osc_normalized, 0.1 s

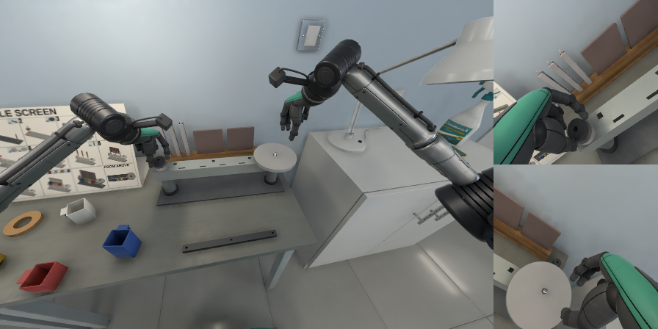R 594 -205 242, 0 0 -100, 100 -2 0, 42, tips 15 18 124, 24 76 125, 6 76 125, -10 40 66, -21 39 60. L 599 193 159, 0 0 -100, -100 2 0, 7, tips -4 -32 124, 33 -64 125, 7 -45 69, -10 -41 62, -22 -41 57. Base. Head -8 30. Camera 179 -13 493, 74 -12 -66, -14 -99 3

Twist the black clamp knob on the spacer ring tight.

[0.000, 0.000, 0.000, 0.000, 0.000, 0.000, 0.12, 0.000, 0.000, 0.000, 0.000, 0.000, 0.000, 0.000, 0.000, 0.000, 0.000, 0.000, 0.000, 0.000, 0.000, 0.000, 0.000, 0.000, 0.000, 0.000, 0.000, 0.000, 0.66, 0.035, 0.024, 0.001, -0.036, -0.023, 0.000, 0.000, 0.000, 0.000, 0.000, 0.000, 0.000, 0.000, 0.000, 0.000, 0.000, 0.000, 0.000, 0.000, 0.000]
